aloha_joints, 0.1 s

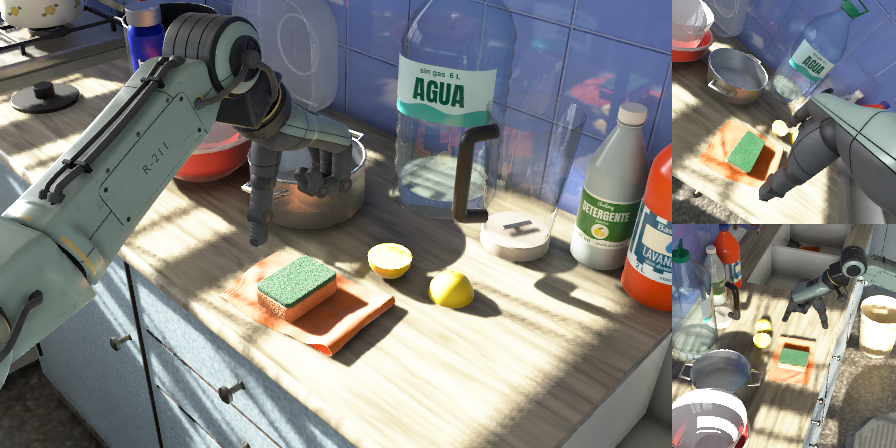R joints -16 -13 124 -7 -75 11, 471 105 170, 0 0 -100, 100 7 0, 76, tips 20 -9 149, 19 121 150, 8 52 90, -13 48 80. Torso joints 831. Camera -19 -455 643, 58 59 -55, 71 -70 0
[-0.276, -0.218, 2.164, -0.127, -1.311, 0.196, 0.66, 0.020, -0.009, 0.149, 0.019, 0.121, 0.150, 0.008, 0.052, 0.090, -0.013, 0.048, 0.080, 0.831]

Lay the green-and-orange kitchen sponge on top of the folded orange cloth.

done
